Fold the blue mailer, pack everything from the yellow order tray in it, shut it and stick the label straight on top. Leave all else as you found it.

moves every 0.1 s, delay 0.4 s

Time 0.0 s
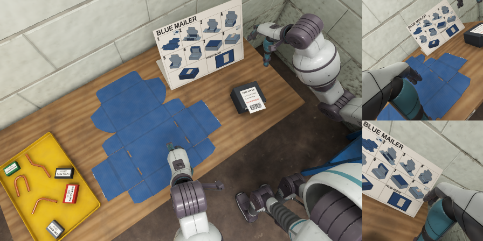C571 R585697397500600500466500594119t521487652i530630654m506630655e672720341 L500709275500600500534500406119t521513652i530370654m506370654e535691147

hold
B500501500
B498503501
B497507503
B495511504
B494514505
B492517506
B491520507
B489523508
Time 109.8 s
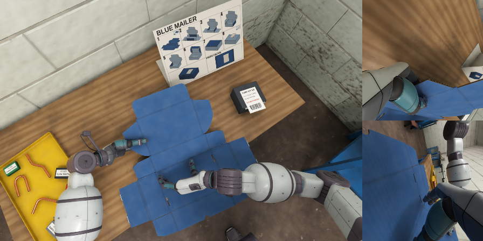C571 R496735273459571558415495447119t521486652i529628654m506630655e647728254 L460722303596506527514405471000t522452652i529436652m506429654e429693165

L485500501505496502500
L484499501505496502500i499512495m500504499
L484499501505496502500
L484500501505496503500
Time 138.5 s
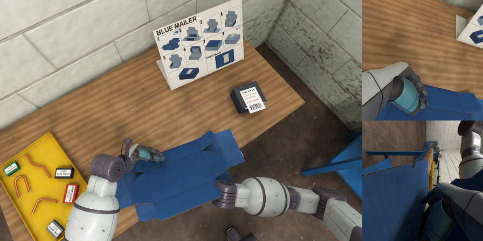C571 R490740273455553572413494451113t521491651i530618656m506630655e645735240 L477725288585552493541425448014t522454653i530430654m504410661e425687163

R500506502498500498500 L490501511492498494500m501513496
R500506502498500498500 L489502511492497494500m501513495
R500506502497500498500 L491502511492496494500m501512495
L491502510493496494500m501511495
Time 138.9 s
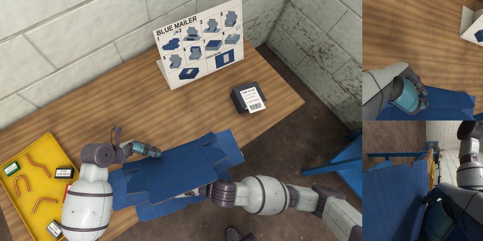C571 R490740273456555571413494451113t522490651i530618656m506630655e644734242 L474724291591538485528414457014t522454653i530430654m504410662e428687172

R500506502498500498500 L491501509493497495500m500506497
L494502506495498497500m500501499
hold
hold
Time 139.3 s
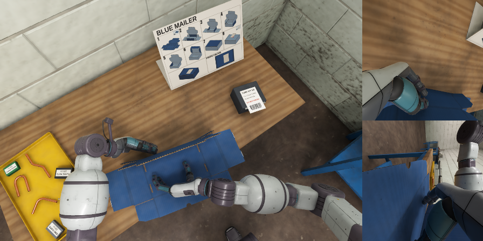C571 R490740273457558569413494451113t521490651i530618656m506630655e644734243 L470723296595527486521407469007t522454653i530430654m505426657e430686180

Lm500499501
Ri502496501 Lm500499501
hold
hold
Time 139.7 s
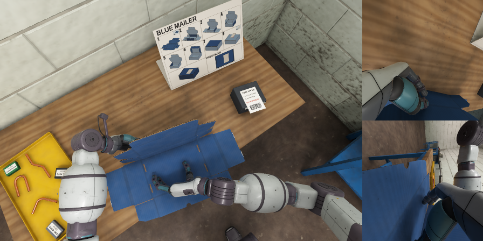C571 R490740273457559568413494451113t521490651i530618656m506630655e643734244 L468723299597521487517404476004t522454653i530430654m506431654e432686184

Ri502497501
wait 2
Ri502498500
Ri502499500
Lm500499500
Ri502498501
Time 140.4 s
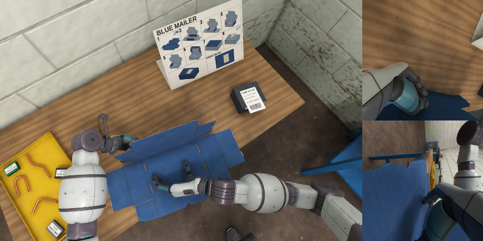C571 R490740273457559568413494451113t521491651i529618656m506630655e643734244 L468723298597521487518405476004t522454653i530430654m506430655e432686184

hold
Ri502499500
Ri502502499
Ri502503499
Ri502500500
hold
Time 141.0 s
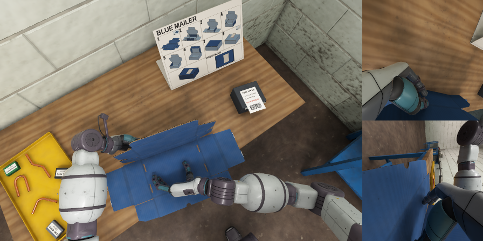C571 R490740273457559568413494451113t521491652i529618657m506630655e643734244 L468723298597521487518405476005t522454653i530430654m506429654e432686184

hold
hold
Lm500501500
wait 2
L492503501497495498500
Ri502499501 L484505501493491496500e497498496
L481506501492489496500
Ri503500500 L483506502492489496500
Ri503504499 L482506503493490497500
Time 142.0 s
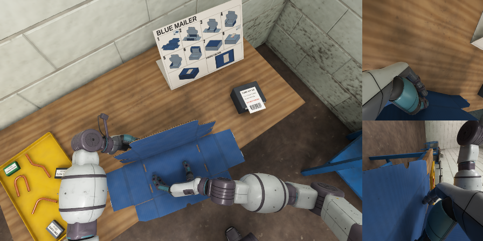C571 R490740273458559568413494451113t521491652i529619656m506630655e643734244 L468723298597521487518405476004t522454653i530430654m506430655e432686184

Ri503505498 L479506503494491499500
Ri503504499 L477506504496492500500
R500506501499500499500i503502500 L476507505496493500500
L476507506496493499500
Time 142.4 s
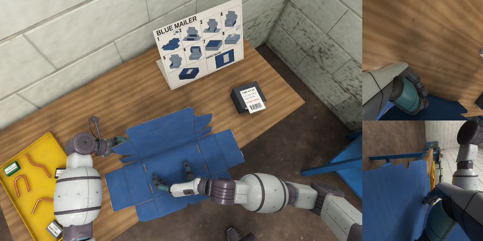C571 R490740273457559568413494451113t521491652i529618656m506630655e643734244 L460725300599514501514401490004t522454653i530430654m506430654e431686182

Ri503500501 L476506506496493500500
Ri503503499 L475505502497493501500
Ri503504499 L474503499499493502500
Ri503505498 L472503497500493502500
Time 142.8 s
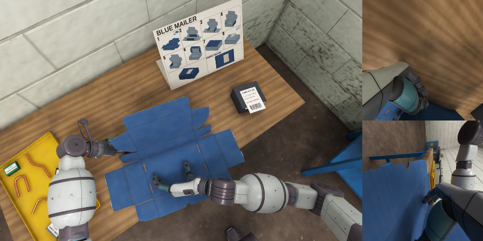C571 R490740273458560568413494451113t521491652i529620656m506630655e643734244 L451727301598514511514401498004t522454653i530430654m506430654e430685183

Ri503507498 L474503496500493502500
Ri503510497 L484502497499495502500
Ri503511496 L494502499
Ri503512496
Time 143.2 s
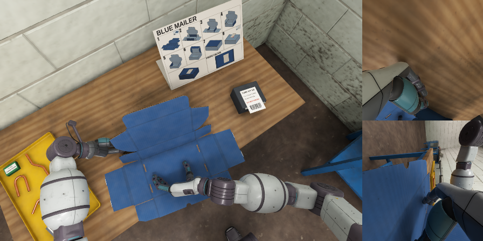C571 R490740273458560568413495451113t521492652i530620656m506630655e643734244 L441729303597515520515401503004t522454653i530430654m506430654e430683184

Ri503512496
Ri503512496
Ri503511496 L500501501
Ri502508497
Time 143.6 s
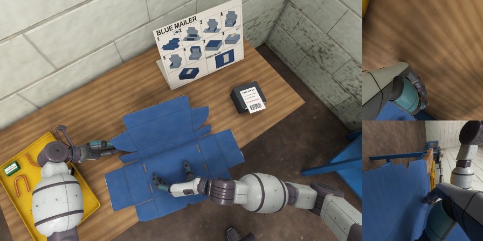C571 R490740273458560568413495451114t521492652i530623656m506630655e643734244 L433730302595518527517402505004t522454653i530430654m506430654e428682181

Ri501504498
Ri501502499
Ri501500500
Ri500499500
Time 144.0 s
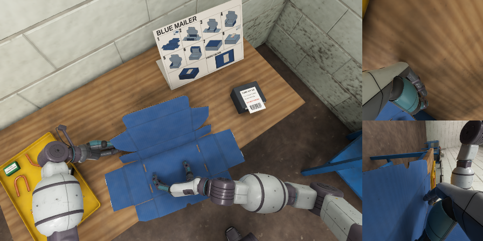C571 R490740273459560569413495452119t520492652i531633653m506630655e643734244 L433730302595518527517402505004t522454653i530430654m506430654e428682181

Ri500498501
Ri500497501
R500504502i500495501
Ri500494501
Ri500493502
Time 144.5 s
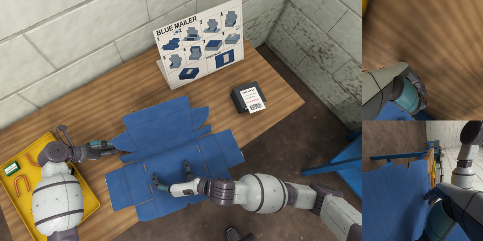C571 R490740273459560569413495451119t520491651i531635652m506630655e643734244 L433730302595518527517402505004t522454653i530430654m506430654e428682181

Ri500489504
Ri500487504
Ri501487504
hold
hold
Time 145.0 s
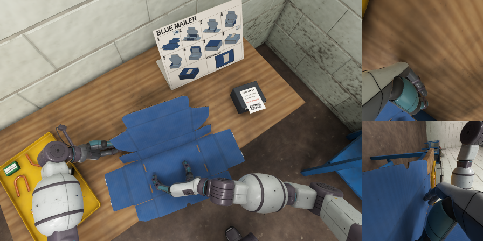C571 R490740273459560568413495451119t520491651i530630652m506630655e643734244 L433730302595518527517402505004t522454653i530430654m506430654e428682181

hold
Ri502495501
Ri502496500
hold
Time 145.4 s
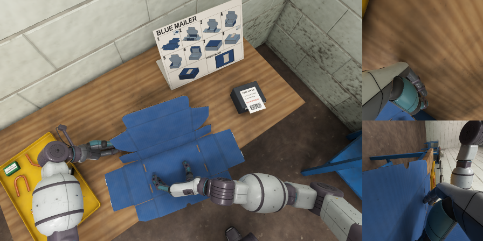C571 R490740273458560568413495451115t521491651i529622656m506630655e643734244 L433730302595518527517402505004t522454653i530430654m506430654e428682181

Ri502496501 L500501499
Ri503496501 L503502493496499503500e494495491
L506503486491498507500
Ri503495501 L508502482489498509500
L509504482489498509500
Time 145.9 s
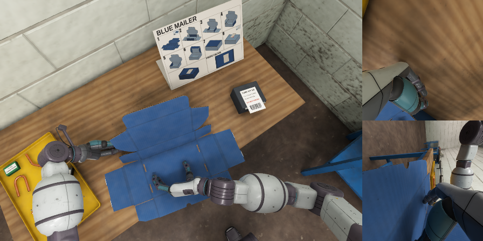C571 R490740273458560568413495451114t521491651i529621655m506630655e643734244 L433730302595518527517402505004t522454653i530430654m506430654e428682181

Ri502494502 L507502482491499508500
L506500483494499507500
L505498482496500506500
L505497482497500505500
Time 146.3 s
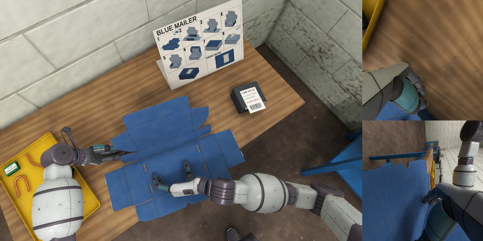C571 R490740273458560568413494451114t521491651i529621655m506630655e643734244 L436731296591531527527405517004t522454653i530430654m506430654e425680176

Ri503495501 L507496483499500504500m500499500
Ri503496501 L511497484501500503500
L513498484503500503500
Ri503497500 L513498485503499504500
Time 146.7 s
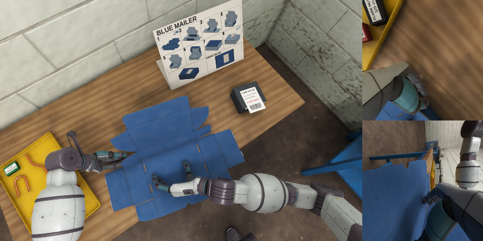C571 R490740273458560568413494451114t521491651i529620656m506630655e643734244 L439731288587542525536410526004t522454653i530430654m506430654e422678168

Ri503498500 L515499487504498504500e495497475
L517498489505496504500
L519499491504494504500
L521500494502492503500
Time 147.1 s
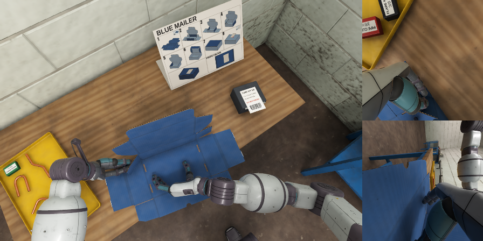C571 R490740273458560568413494451114t521491651i530620656m506630655e643734244 L444730280584548528542412524004t522454653i530430654m506429654e419678156

Ri503497501 L522499497500489502500t498502500
Ri503496501 L522499499499487502500
L521500503499486502500
L520502506498486502500
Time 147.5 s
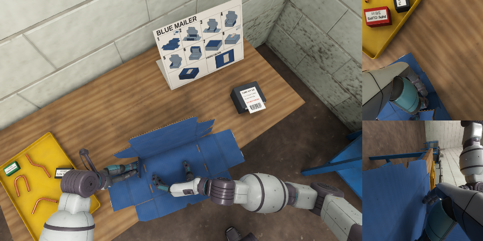C571 R490740273458560568413494451114t521491652i530621655m506630655e643734244 L452730276578551538546414522003t522453653i530430654m506429654e417677147

L520504508498485502500t499502501
Ri502495501 L518504509498486502500
L512502506499491501500
hold
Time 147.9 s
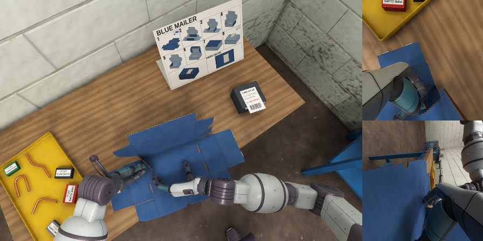C571 R490740273458560568413494451114t521491652i530621656m506630655e643734244 L460730277566554552543416533004t521454653i530430654m506429654e418679145

Lt500501500
Lt501501500
Ri502494501 Lt501500500
hold
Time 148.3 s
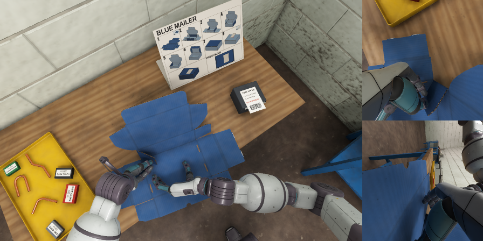C571 R490740273458560568413494451114t521491652i530620656m506630655e643734244 L465730280558556560539417540005t520455654i530430654m506429654e420682148

hold
Ri502494502
Ri502493502 Lt501499500
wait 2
Ri503494501 Lt501500500
